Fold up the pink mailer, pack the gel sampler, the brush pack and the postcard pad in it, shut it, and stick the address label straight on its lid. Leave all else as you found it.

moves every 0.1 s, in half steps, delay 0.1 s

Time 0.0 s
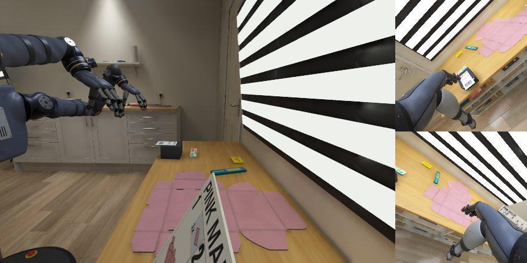C513 R423517403500600500599500487096t515488623i521606624m504606625r487607622l472604602e380487329 L412523503500600500401500513096t515512623i521394624m504394625r487393622l472396602e339528538

hold
R500494500 L500494500
R500482500e500484500 L500484500e500484500
R498468500e500466500 L500468500e500470500
R498454500e500456500 L498454500e500454500
R500446500e498452501 L499444498e495440503
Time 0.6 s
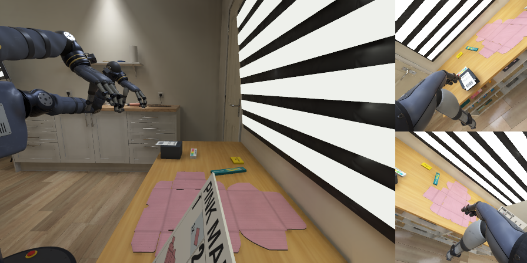C513 R423511403500600500599500487096t515488623i521606624m504606625r487607622l472604602e380481330 L412516504500600500401500513096t515512623i521394624m504394625r487393622l472396602e338521539

R500450500e500456502 L500450498e498446501
R500458500e500458500 L500456500e500456500
R500462500e500460498 L500462500e502464499
R500460500e500458500 L500460500e500460500
R498460500e500460500 L500458500e500460500
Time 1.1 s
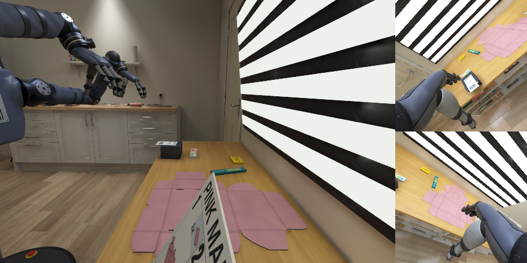C513 R423500403500600500599500487096t515488623i521606624m504606625r487607622l472604602e380471330 L412505503500600500401500513096t515512623i521394624m504394625r487393622l472396602e338511539

R498460500e500460500 L500460500e500462500
R500470500e502464499 L500470500e505476497
R500486498 L500484500
R500498498
hold
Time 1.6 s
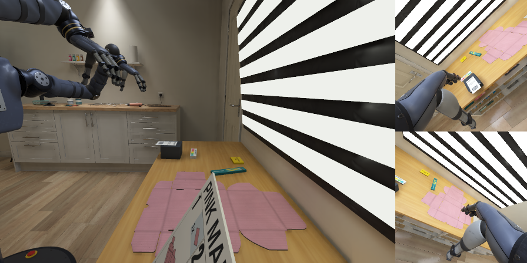C513 R423493403500600500599500487096t515488623i521606624m504606625r487607622l472604602e380463329 L412498503500600500401500513096t515512623i521394624m504394625r487393622l472396602e339503539

hold
hold
L498500500
B505500501
B515500504
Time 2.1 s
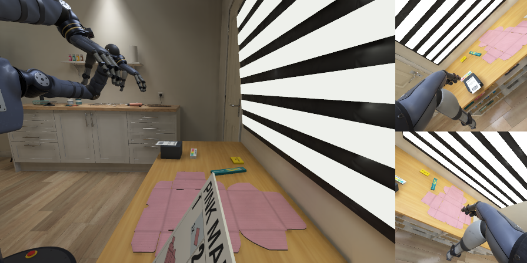C513 R423492403500600500599500487096t515488623i521606624m504606625r487607622l472604602e380462329 L412498503500600500401500513096t515512623i521394624m504394625r487393622l472396602e339503539

B527500508
B539500511
B549501513
B556501515
B562501516
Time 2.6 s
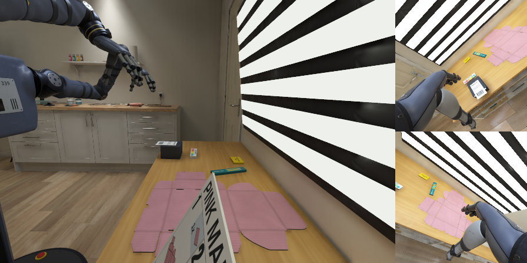C513 R445492406500600500600500491096t515488623i521606624m504606625r487607622l472604602e406462331 L430498506500600500400500508096t515512623i521394624m504394625r487393622l472396602e355503538

B565501516
R502500501 B565501517
B563501517
B558501516
B550501514
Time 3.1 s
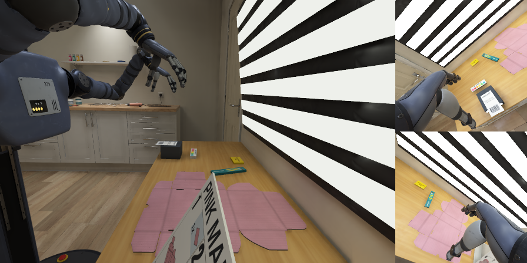C513 R476492412500600500600500497096t515488623i521606624m504606625r487607622l472604602e437462334 L456498510500600500400500503096t515512623i521394624m504394625r487393622l472396602e376503538

B541501510
B531500507
B519500503
hold
hold
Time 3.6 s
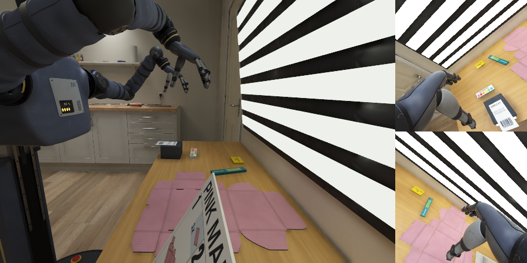C513 R493493416499600500600501500096t515488623i521606624m504606625r487607622l472604602e460462337 L470498513500600500400500500096t515512623i521394624m504394625r487393622l472396602e391503539

hold
L498498499
hold
hold
hold
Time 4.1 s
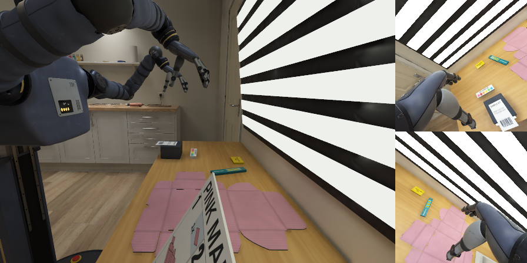C513 R492492416500600500600500500096t515488623i521606624m504606625r487607622l472604602e460462337 L469498513500600500400500500096t515512623i521394624m504394625r487393622l472396602e391503539

hold
E496502
E476513
E447529
E421544
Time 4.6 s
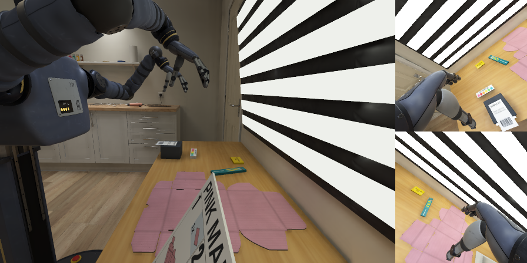C513 R492492416500600500600500500096t515488623i521606624m504606625r487607622l472604602e460462337 L469498513500600500400500500096t515512623i521394624m504394625r487393622l472396602e391503539

E411549
E424542
E452526
hold
hold
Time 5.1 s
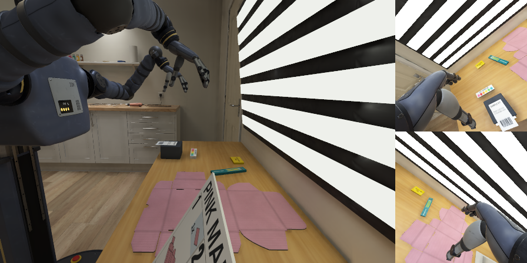C513 R492492416500600500600500500096t515488623i521606624m504606625r487607622l472604602e460462337 L469498513500600500400500500096t515512623i521394624m504394625r487393622l472396602e391503539

hold
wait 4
Ri499500500m500490500r500497501
Ri497500500m500466493r500476499l501488505
Ri495500500m501445471r501442481l505457504
Ri495500500m502450457r502440455l507437481
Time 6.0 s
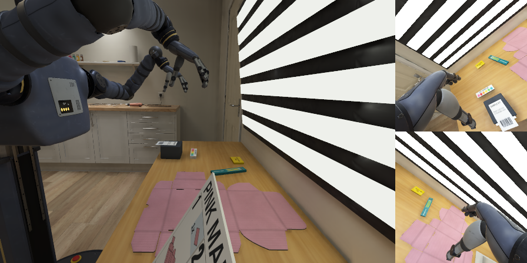C513 R492492416500600500600500500091t515488623i519606624m504583622r487591622l473597606e460462337 L469498513500600500400500500096t515512623i521394624m504394625r487393622l472396602e391503539

Rm502472461r502461450l505449456
Rm501492479l503477457
Rm501497492r501499488
Rm500500495l500501492
Rm500500496r501500498l500501497
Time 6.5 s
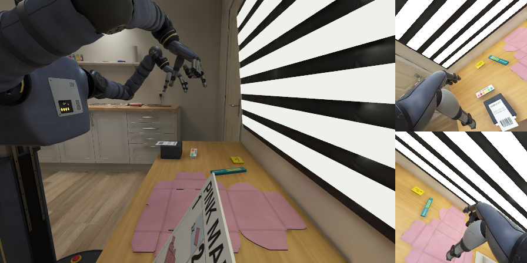C513 R492492416500600500600500500071t515488623i515605624m506544578r490540571l479538564e460462337 L469498513500600500400500500096t515512623i521394624m504394625r487393622l472396602e391503539

Rr500500498l500501497
R500502500r500500496
R496506504504500504500
R493516513509498509500
R489526519515498513500e506518496
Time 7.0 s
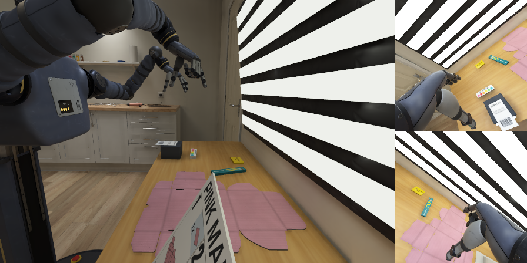C513 R492493416499600501600501500071t515488623i515605624m506544575r490540567l478539560e460463337 L469498513500600500400500500096t515512623i521394624m504394625r487393622l472396602e391503539

R484534527521498518500
R476540534526500524500e510532493
R469544540530500532500e511536491
R461546545537502537500
R454542552541506545500e513556487
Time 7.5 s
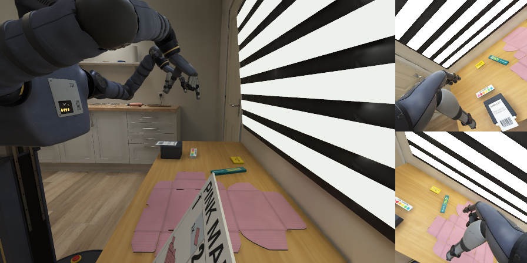C513 R486502425479596521598520504071t515488623i515605624m506544575r490540566l478539560e462470335 L469498513500600500400500500096t515512623i521394624m504394625r487393622l472396602e391503539

R446538554546508551500e509558485
R442526556550512558500e507562483
R440512557551516564500
R444494552553520570500e505576484
R451480548554524578500e499576480
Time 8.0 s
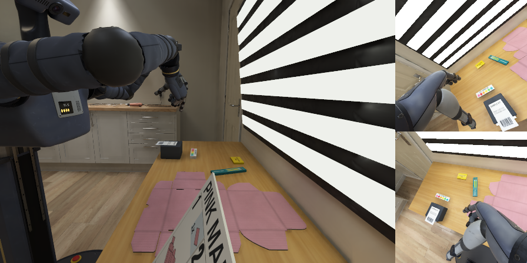C513 R470509442445558560578561513071t515488623i515605624m506544575r490540566l478539560e465487332 L469498513500600500400500500096t515512623i521394624m504394625r487393622l472396602e391502539

R461464541554526584500e495576480
R476450530553528588500e491578481
R491436519551530593500
R508432505549530597500e483574481
R527434490549530599500
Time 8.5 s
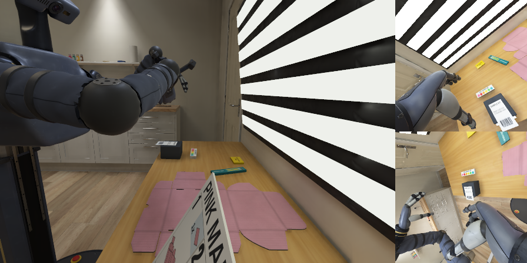C513 R462495453451475584522589539071t515488623i515605624m506544575r490540566l478539560e463508327 L469498513500600500400500500096t515512623i521394624m504394625r487393622l472396602e391503539

R546438477549530601500
R559448462548528605500
R570464449548524607500
R580484438548524609500
R585508428550522609500
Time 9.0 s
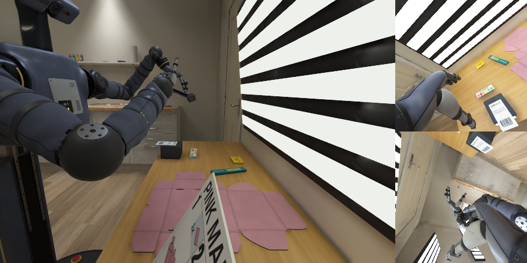C513 R480478443533427559460546579071t515488623i515605624m506544575r490540566l478539560e455528321 L469498513500600500400500500096t515512623i521394624m504394625r487393622l472396602e391503539

R583532422550522609500
R576556418550522607500e457558483
R566576415550522605500
R554594414549524601500e453552483
R540608417547526597500e455546483
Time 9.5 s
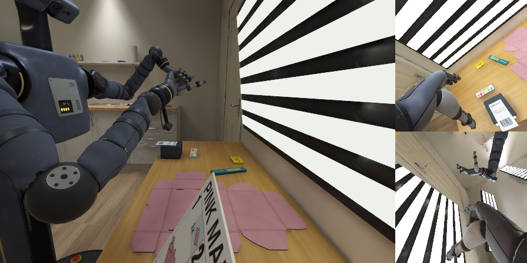C513 R501490422592470523468472590071t515488623i515605624m506544575r490540566l478539560e446540317 L469498513500600500400500500096t515512623i521394624m504394625r487393622l472396602e391503539

R522616420547528593500e453542485
R504624423545530589500e453540485
R487624427540532585500e453536485
R471622432536534580500e455532487
R459614435531536574500e457528489
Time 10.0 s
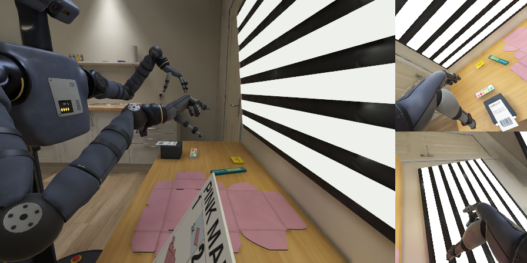C513 R505525400588547503533435568071t515488623i515605624m506544575r490540566l478539560e433551312 L469498513500600500400500500096t515512623i521394624m504394625r487393622l472396602e391503539

R449606440527536568500e459524489
R442598446523534563500e461520489
R436588451518534557500e463518491
R435576455514532551500e467516492
R435564459511530545500e471512494
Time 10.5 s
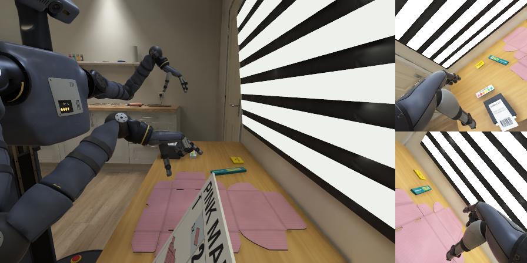C513 R489555384545589499584458534071t515488623i515605624m506544575r490540566l478539560e421557308 L469498513500600500400500500096t515512623i521394624m504394625r487393622l472396602e391503539

R439554462509528541500
R444544468505524536500e478508496
R450534474502522530500
R458526477502518524500e486504495
R467520482501514518500
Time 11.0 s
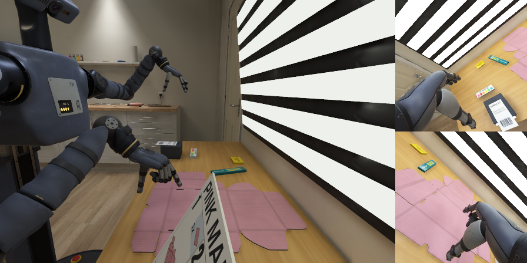C513 R470570375509600500599491507071t515488623i515605624m506544575r490540566l478539560e413561306 L469498513500600500400500500096t515512623i521394624m504394625r487393622l472396602e391503539

R475514486499510514500
R483508491
R494504496500502504500
hold
R500500500
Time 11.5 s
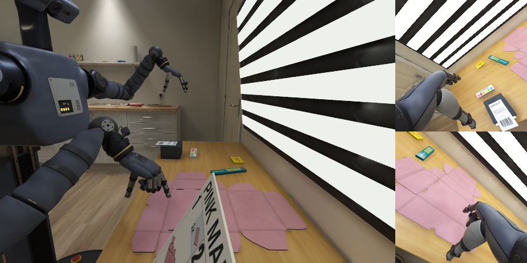C513 R465573372500600500600500501071t515488623i515605624m506544575r490540566l478539560e411561306 L469498513500600500400500500096t515512623i521394624m504394625r487393622l472396602e391503539

hold
hold
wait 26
Le510510497
Le516516497
Rt500501500i500498501 Lt500499500i500501500m500501500r500501500e518520497
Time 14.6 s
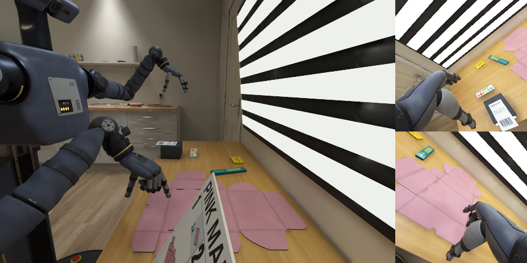C513 R465573372500600500600500501071t515488623i515605624m506544575r490540566l478539560e411561306 L469498513500600500400500500096t515512623i521394624m504394625r487393622l472396602e392504538

Rt500509502i500485502e506498498 L503506488500504500500t500496501i500505501m500505500r500505500l500503502
R500500500t500511501i500483499 L508516467500510500500i500506501e494492500
R500504500t500514500i500487497 L511524453500514500500t500492501i500507501m500505500r500505500l500503502
R498506500t500512495i500490487 L510526447500514500500i500506500m500505500r500505500l500504502
R500506500t500511490i501489484 L512528443500516500500t500494500i500505500m500505500r500505500
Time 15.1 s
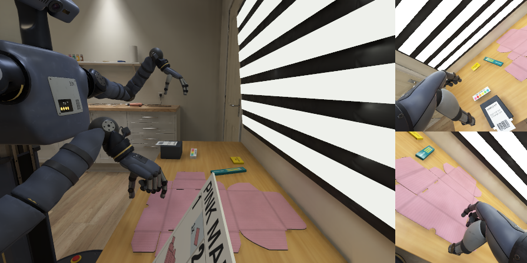C513 R465573372500600500600500501049t515501624i515588623m506544575r490540566l478539560e411560305 L470502506500600500400500507089t515505624i521402626m504399625r488399622l472399604e393504538

R500506500t500512484i501489487 L514532441500518500500t500496500i500504500m500505500r500505500l500503502e510496499
R498506498t501510486i501497493 L515534437498520500500t500496500i500505500m500505500r500505500
R498506498t500506492i500497499 L517536435498520498500t500495500i500505500m500505500r500505500l501502501
R500506500t500503497i500498500 L517540433500520498500t500495500i500504500m500505500r500505500l501505502
R500506500t500502499i500499500 L517542431500522500500t500495500i500505500m500505500r500505500l500505502
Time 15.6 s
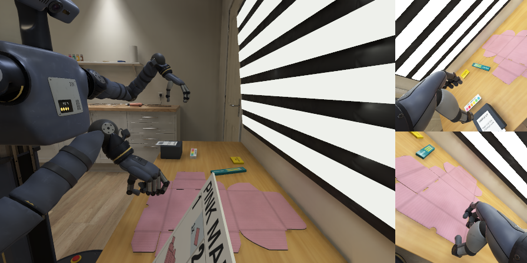C513 R465575372500600500600500501027t516517607i516576608m506544575r490540566l478539560e410561305 L474511489500600500403500524074t515498624i521410625m504407625r488407622l472404607e397504538

R500506500t501506499i501497499m500500499r500500499l500500499 L517544429500522500500t500495500i500505500m500505500r500505500
R500508498t500502500i500499500r500501500l501500500 L517546427498522500500t500495500i500505500m500505500r500505500l500504501
R498508498t500503499i500496499m500500499r500500499l501500499 L515548427498524500500t500496500i500505500m500505500r500505500l500507501
R498506500t500499500i500501500m500500501r500500501l500500501 L517550425500524500500t500496500i500505500m500505500r500505500
R500506500t500499500m500500501 L519552424500524500500t500496500i500505500m500505500r500505500l500506500
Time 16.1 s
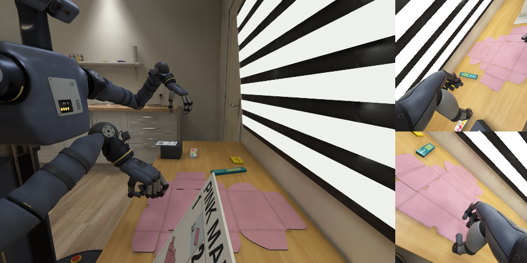C513 R465577372500600500600500501021t516521606i517572607m506544574r490540566l479540559e409561304 L478523470500600500411500545060t515491624i521417625m504415625r488415622l472413609e410516532

R500508500 L519552426500524498500t500496500i500505500m500505500r500505500l500505500
R498508500 L519552426500524498500t500496500i500505500m500505500r500505500l500505500
R498506500 L517554427500524500500t500496500i500505500m500505500r500505500l500505500
R498506500 L517554427498524500500t500496500i500505500m500505500r500505500l500505500
R500506500 L519556426498524500500t500496500i500505500m500505500r500505500l500505500
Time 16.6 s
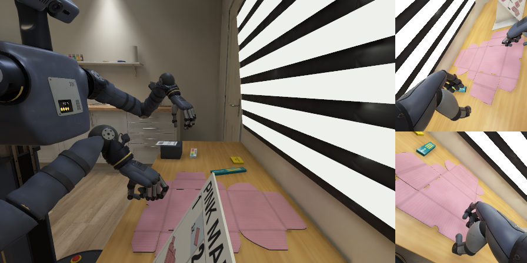C513 R465579372500600500600500501023t516520606i517574607m506544575r490540567l478539560e408561304 L483538450499600500423499564046t515485624i521425625m504423625r488422622l472422609e422528521

R500506500 L519556428500524500500t500496500i500505500m500505500r500505500l500505500
R500506500 L517556431500524498500t500496500i500505500m500505500r500505500l500505500
R498508500 L515556433500524498500t500496500i500505500m500505500r500505500l500505500
R498508500 L515558435500522498500t500495500i500505500m500505500r500505500l500505500
R500506500 L515558437500522500500t500495500i500505500m500505500r500505500l500505500
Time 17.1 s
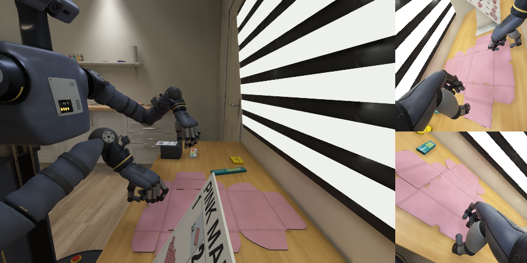C513 R464581372500600500600500501023t516520606i517574607m506544575r490540567l478539560e406561304 L488553431500600500439499579033t515480624i521433625m504430625r488430622l472429609e430537509

R500506500 L514556441500520500500t500495500i500505500m500505500r500505500l500505500
R500506500 L514554443498520498500t500495500i500506500m500505500r500505500l500505500
R498506500 L514554445498520498500t500495500i500506500m500505500r500505500l500505500
R498506500 L514554447500520500500t500495500i500506500m500505500r500505500l500506500
R500506500 L512552449500518500500t500495500m500505500r500505500l501505500
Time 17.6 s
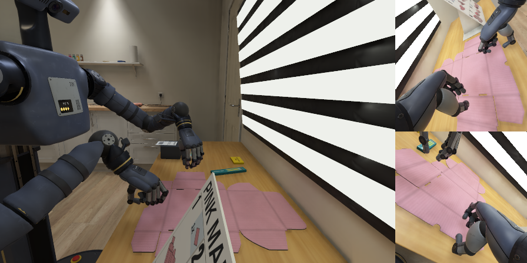C513 R464583372500600500600500501023t516520606i517574607m506544575r490540567l478539560e405562303 L492570413499600500458500591016t516472625i521442626m504439625r488439622l472438609e436545494

R500506500 L511550453500516498500t499495500m500505500r500505500
R498504500 L511548457500516498500t499495500
R498504500498500498500 L511544461498514500500t500495500
L509542463498514500500t500498500i500501500
R500502500500500500500 L506530473500510500500t501492497i500504498m500503499
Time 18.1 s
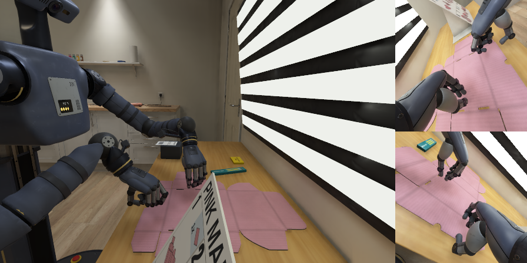C513 R464584372500600499600500501023t516520606i517574607m506544575r490540567l478539560e405562303 L495582403499600500470500595006t515465625i521444626m504444625r488443622l473441609e439547486

Lt500498500i501500500m500501500
Li500499500
Lm500499500
L500500500
L500506498
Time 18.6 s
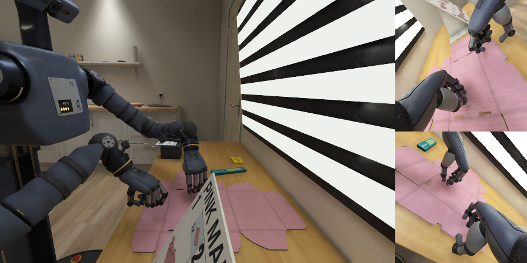C513 R464584372500600500600500501023t516520606i517574607m506544575r490540567l478539560e405562303 L495584400500600500473500596003t515463625i521445625m504445625r488444622l473441609e440548482

L500514498
L500520500
L500522500
L500518500
L498518500500500498500t500499500
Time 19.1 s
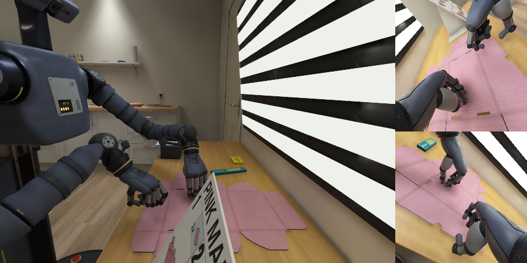C513 R464584372500600500600500501023t516520606i517574607m506544575r490540567l478539560e405562303 L495587400500600500473500596003t515463625i521444625m504444625r488444622l473441609e439549482

L498516500
R502502500 L500514500
L500512500500500502500
hold
L500510500
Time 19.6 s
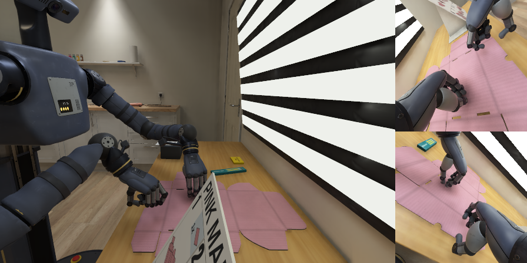C513 R464584372500600500600500501023t516520606i517574607m506544575r490540567l478539560e405562303 L495587400500600500473500596003t515463625i521444625m504444625r488444622l473441609e439549482

Lt500498499
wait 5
R500514498502500494500 Lt500497500
R500528496501500486500
R500534494501500482500
R500530496501500482500
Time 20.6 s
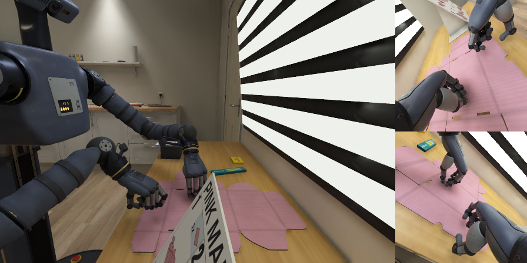C513 R464588372507600500600493501024t516520606i517574607m506544575r490540567l478539560e399562301 L495587400500600500473500596003t515463625i521445625m504444625r488444622l473441609e439549482

R500518498
R502508500
Lt500497499
hold
hold
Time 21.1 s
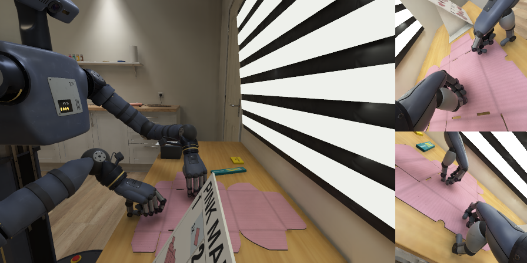C513 R464591371513599500599487501024t516520606i517574607m506544575r490540567l478539560e397562300 L495587400500600500473500596003t515463624i521445625m504444625r488444622l473441609e439549482

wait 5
R502504500500500498500 Lt499497499
hold
R502504500
R502504500
R502504500
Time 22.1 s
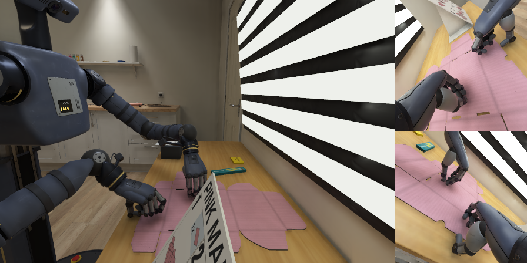C513 R464591371514599500599486501024t516520606i517574607m506544575r490540567l478539560e397562300 L495587400500600500473500596003t515463624i521445625m504444625r488444622l473441609e439549482

R502504498 Lt500496499
R502504498
R502504500
R502504500
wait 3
R504504500t501499501
R506504500
